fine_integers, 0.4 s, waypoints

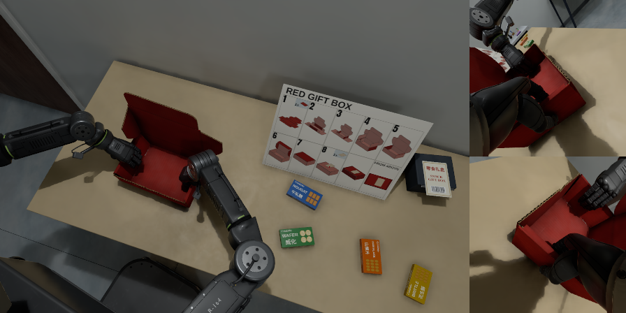R 509 -24 23, 5 -30 -95, -14 94 -31, 5, tips 13 33 102, 18 50 105, 2 51 105, -11 50 101, -23 49 91. L 462 210 41, 0 0 -100, -14 99 0, 19, tips 13 -23 103, 17 -52 103, 3 -57 103, -10 -59 101, -23 -62 92. Base. Camera 286 -288 1027, 34 19 -92, 48 -88 0
50882,-2372,2304,-2250,30676,-4842,520,1318,3265,10228,1814,5024,10494,235,5065,10489,-1072,4982,10098,-2301,4909,9116,46236,20997,4130,2130,-31313,-49,1933,1252,-2266,10269,1700,-5226,10326,350,-5693,10274,-1021,-5851,10098,-2342,-6216,9183,0,0,0

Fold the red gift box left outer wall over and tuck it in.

50905,-2371,1675,-2195,30615,-5153,6,1716,5967,8828,1714,3326,9794,327,4081,10089,-1047,4769,10016,-2268,4917,9146,46123,21487,2897,2018,-31312,0,295,1559,-4934,9243,1674,-4169,10002,349,-5413,10290,-1020,-5545,10117,-2332,-5753,9179,-5,-12,-4
